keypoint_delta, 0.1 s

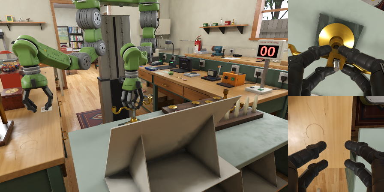R -461 291 713, 0 100 0, 89 0 45, 29, tips 18 -23 147, 18 22 147, -18 22 147, -18 -22 147. L -60 333 792, 0 100 -1, 68 0 73, 9, tips 19 11 143, 18 -15 145, -18 -6 142, -18 16 145. Base. Camera 1321, -1 33 94, 100 2 0

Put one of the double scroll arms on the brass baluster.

R500500500496500498504500502t500500499i500500500m500500500r500500500 L500526499494501492507501506t500497498i500514494m500504497r500487495 B500500500
